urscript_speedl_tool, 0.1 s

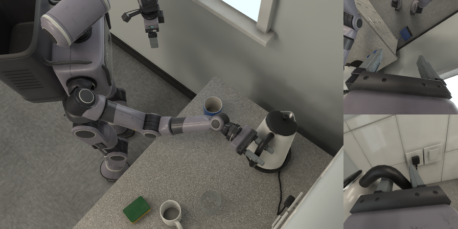R 241 1503 548, 75 0 -66, -66 8 -75, 44. L -152 1383 1004, 0 100 0, -7 0 100, 94. Camera 1756, -5 90 43, 100 6 0

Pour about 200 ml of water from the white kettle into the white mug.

speedl(in_tool([0.037, -0.003, -0.002, 0.00, 0.00, 0.00]), a=5) # right
rq_move(254) # right
speedl(in_tool([0.000, 0.000, 0.000, 0.00, 0.00, 0.00]), a=5) # left
rq_move(0) # left
